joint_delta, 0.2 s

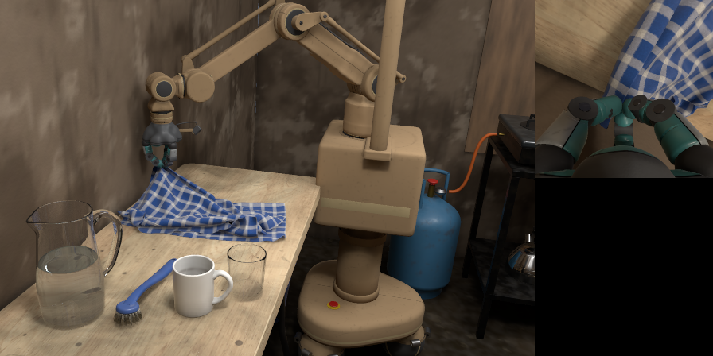R joints -39 59 121 0 90 -51, 575 439 116, 0 0 -100, 0 100 0, 2, tips 0 -14 116, 8 5 114, -10 6 115. Torso joints 64. Camera -14 1713 592, 20 -91 -35, -97 -23 4

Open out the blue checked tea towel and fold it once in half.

R498493493500500502506t500497502i504502504m497502503
